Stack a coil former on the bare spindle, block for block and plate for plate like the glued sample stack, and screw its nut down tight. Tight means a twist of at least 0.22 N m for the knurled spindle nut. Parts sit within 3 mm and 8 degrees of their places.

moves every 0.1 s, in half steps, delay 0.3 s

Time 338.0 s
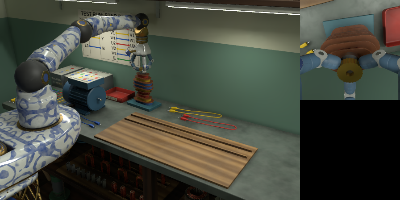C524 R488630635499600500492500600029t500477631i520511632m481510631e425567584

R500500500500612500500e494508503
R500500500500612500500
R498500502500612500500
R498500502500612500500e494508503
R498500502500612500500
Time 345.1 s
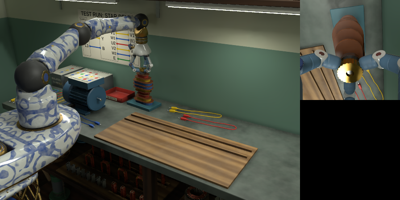C524 R488630635500600500600500509029t500478631i519512631m481511631e423570585

R500500502500558500500
R500500502500526500500
hold
hold
Rt500505497i494495497m507496497
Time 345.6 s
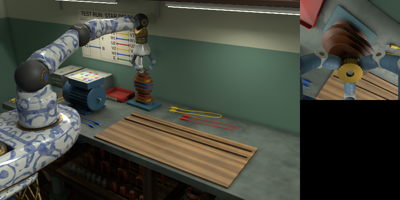C524 R488630635500600500579500439029t500478631i519512631m480511632e423571586

Rt500502499i498498499m503499499
Rt500499500i501500500m499500500
Rt500499500i501501500m499500500
Rt500498500i501501500m499501500
hold
R500500500500494500500
R500500500500476500500
R502500500500452500500
R502500498500422500500
R500500498500400500500m500499499e500498500
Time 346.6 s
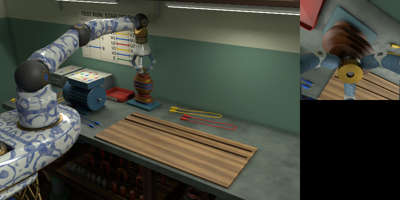C524 R488630635500600500581500442034t500476632i521513632m478513632e423571585

R498498500500390500500
R500500500500388500500
R500498500500386500500e502496498
R500500500500388500500
R500500500500386500500
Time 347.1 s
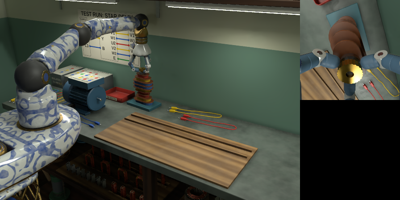C524 R488630635500600500600500508034t500475632i521513632m478512632e424570585

R500500500500386500500
R500498500500386500500e499496496
R500498500500388500500
R500500500500388500500
R500500498500388500500t500500499e500496498
